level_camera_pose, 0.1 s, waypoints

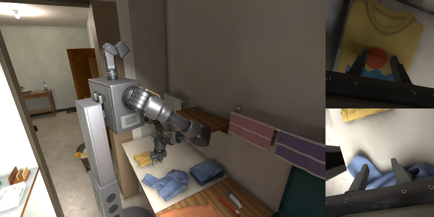R -77 758 976, -14 95 28, 89 0 45, 50. L -42 824 1562, 34 92 18, 50 -2 -87, 50. Base. Camera 874, -2 33 94, 100 5 0
R481690494486595528589500545050 L489706640534592518550498413050 B500500500

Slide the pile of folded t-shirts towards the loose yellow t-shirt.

R481689494487595527589500545050 L489707640534592517550497413050
